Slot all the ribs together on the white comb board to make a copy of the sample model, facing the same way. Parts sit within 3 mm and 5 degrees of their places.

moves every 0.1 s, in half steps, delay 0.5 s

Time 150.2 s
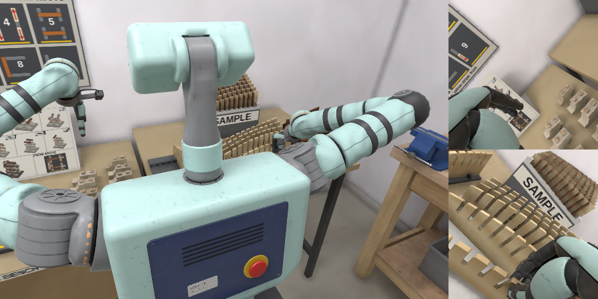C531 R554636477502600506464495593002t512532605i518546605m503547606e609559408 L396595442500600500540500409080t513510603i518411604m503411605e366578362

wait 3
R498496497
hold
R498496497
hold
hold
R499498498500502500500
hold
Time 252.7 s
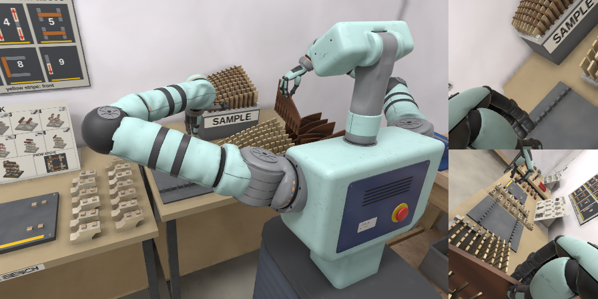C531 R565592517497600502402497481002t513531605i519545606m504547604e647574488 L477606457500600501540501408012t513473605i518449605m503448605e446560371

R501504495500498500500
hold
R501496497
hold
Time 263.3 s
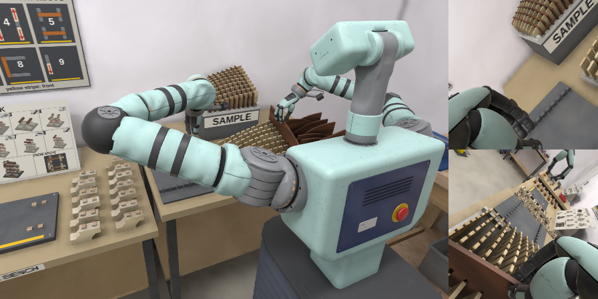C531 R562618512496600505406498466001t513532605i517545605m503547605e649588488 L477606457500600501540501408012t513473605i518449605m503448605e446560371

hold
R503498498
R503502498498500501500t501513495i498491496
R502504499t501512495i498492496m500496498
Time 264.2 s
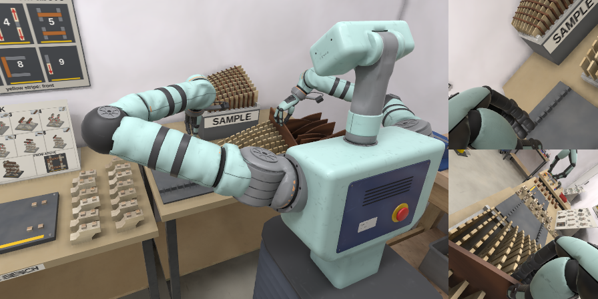C531 R562620512496600504406498466001t513532605i518545606m503547605e649589488 L477606457500600501540501408012t513473605i518449605m503448605e446560371

R502506499
R502506499
R502506499
R501506497
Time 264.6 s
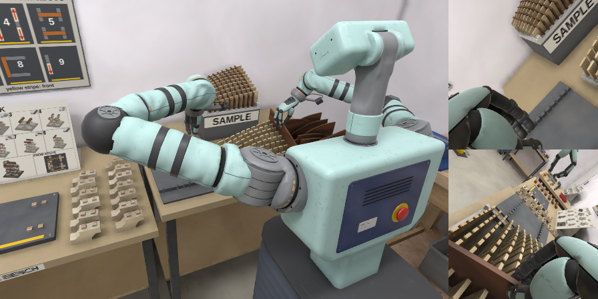C531 R562622512496600504406498466002t512532605i518545606m503547605e649590487 L477606457500600501540501408012t513473605i518449605m503448605e446560371

R501506497
R501504497
R502504499
R502506499
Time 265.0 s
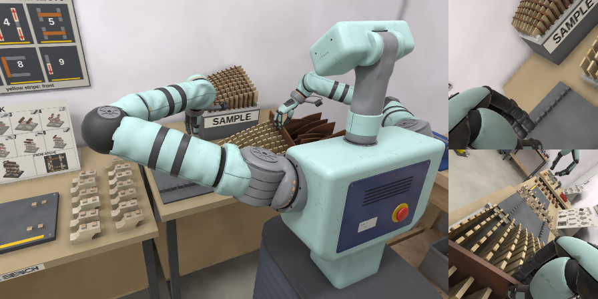C531 R562624512496600504406498466002t512532605i518545606m504547605e649591487 L477606457500600501540501408012t513473605i518449605m503448605e446560371

R502506499
hold
hold
hold
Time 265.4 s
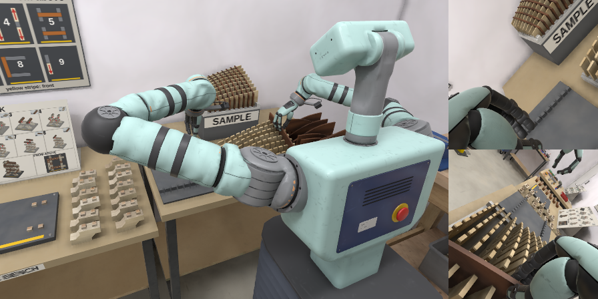C531 R562626512496600504406498466002t512532605i518545606m504547605e649592487 L477606457500600501540501408012t513473605i518449605m503448605e446560371

Rt501505498i500497499m500499499
Rt500499500i500499500m500499500
Ri500501500m500501500
Rt500498500i500502500m500502500
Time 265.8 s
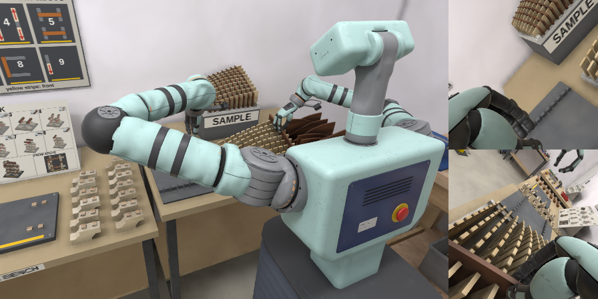C531 R562628512496600504406498466003t513531605i518546606m504547605e649593487 L477606457500600501540501408012t513473605i518449605m503448605e446560371

Rt500498500i500502500m500503500
Rt500497500i500503500m500503500
Rt500497500i500505500m500503500
R501498497i500504499m500501500
Rt500499500
Rm499500500
hold
R501496497
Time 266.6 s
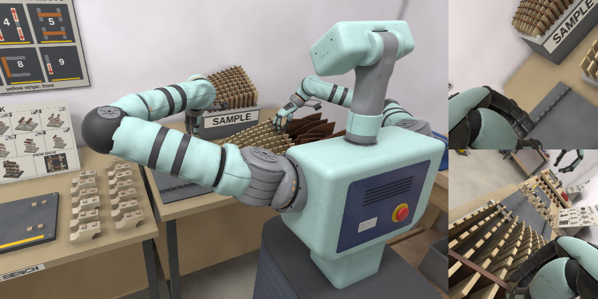C531 R562628512496600504406498466008t512529605i518548606m504550605e649593487 L477606457500600501540501408012t513473605i518449605m503448605e446560371

R501494497
Ri500499500
R503494498
hold
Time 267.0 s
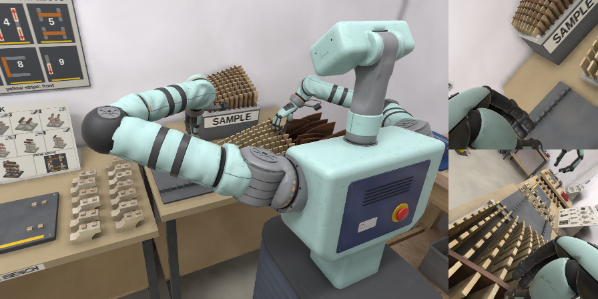C531 R562628512496600504406498466013t512527605i518552605m503551605e649593487 L477606457500600501540501408012t513473605i518449605m503448605e446560371

R501496497
R501496497
hold
hold
R502490499
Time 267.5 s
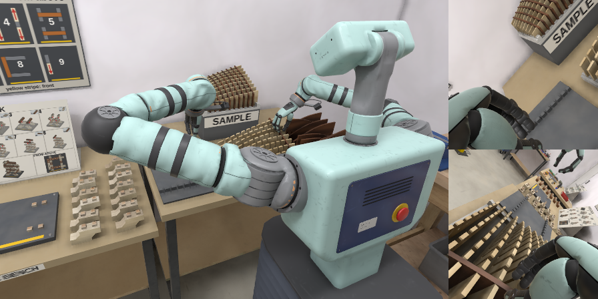C531 R562627512496600504406498466013t512526605i518552605m503551605e649593487 L477606457500600501540501408012t513473605i518449605m503448605e446560371

R502482499
R504472502498504501500
R506466506498508501500
R510472510500512500500
R516482516500518500500
R522490522500524500500
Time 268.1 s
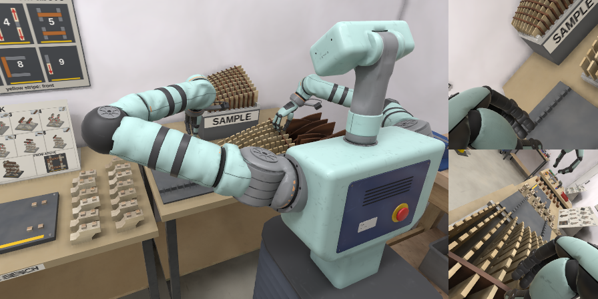C531 R562626512496600504406498466012t512526605i518551605m503551605e649593487 L477606457500600501540501408012t513473605i518449605m503448605e446560371

R524496526500528500500
R527500531500532500500
R528502532498534501500
R531502533499534503500
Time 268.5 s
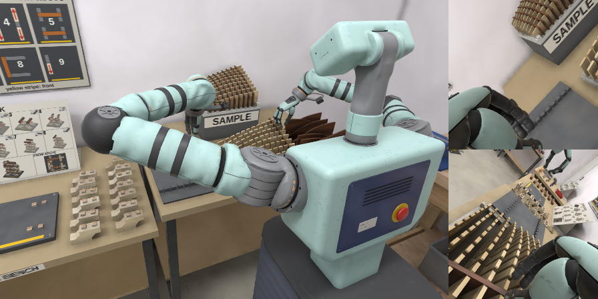C531 R564621514496600504404497472012t512526605i518551605m503551605e650589487 L477606457500600501540501408012t513473605i518449605m503448605e446560371

R529502534501534502500
R529502534500534500500
R529500534500534500500
R529502534500536500500
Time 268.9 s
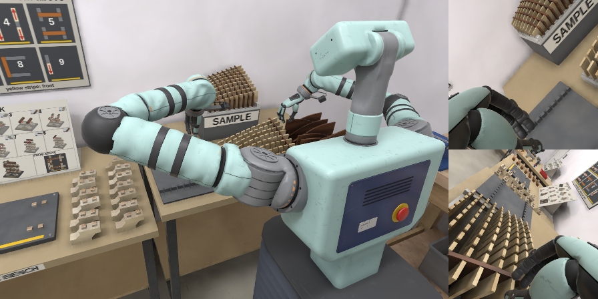C531 R569620520497600504400497492012t512526605i518551605m503551605e655588485 L477606457500600501540501408012t513473605i518449605m503448605e446560371

R529504534500536500500
R528504532501534502500
R528502532501534502500e507488496
R530502531500536500500
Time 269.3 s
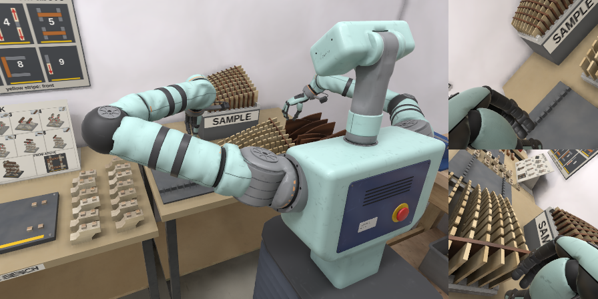C531 R575621528497600504402496519012t512526605i518551605m503551605e660587483 L477606457500600501540501408012t513473605i518449605m503448605e446560371

R530502531500534500500
R530504531500534500500
R530504531500534500500
R529504534500534500500
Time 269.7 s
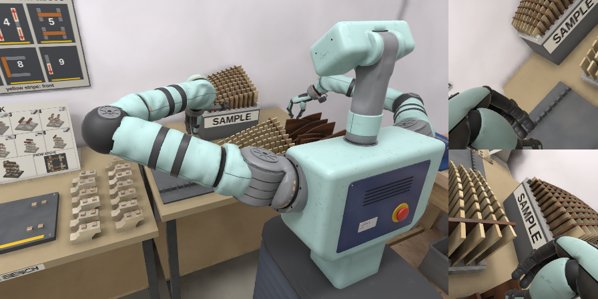C531 R581623536497600504411496544012t512526605i518551605m503551605e663585482 L477606457500600501540501408012t513473605i518449605m503448605e446560371

R527504535500534500500
R524502530500532500500
R522502527502530499500
R520504523502526499500
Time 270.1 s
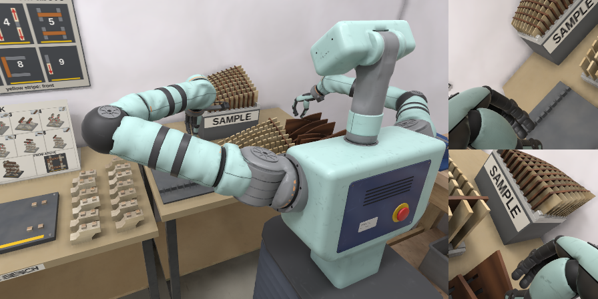C531 R588624543498600504426496567012t512526605i518551605m503551605e664583481 L477606457500600501540501408012t513473605i518449605m503448605e446560371

R517504518501520502500
R515502514501516502500
R511502512500514500500
R507502508500510500500
